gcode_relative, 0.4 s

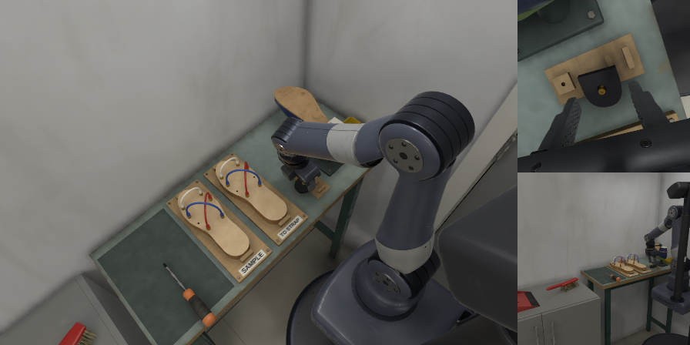R 387 -58 50, -3 -20 -98, -99 12 0, 58. Base. Camera 56 363 884, 43 -35 -83, -70 -71 -7

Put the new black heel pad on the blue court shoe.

G91 G1 X1.9 Y-1.9 Z-6.7 A-1.4 B2.0 C0.0 S57.8
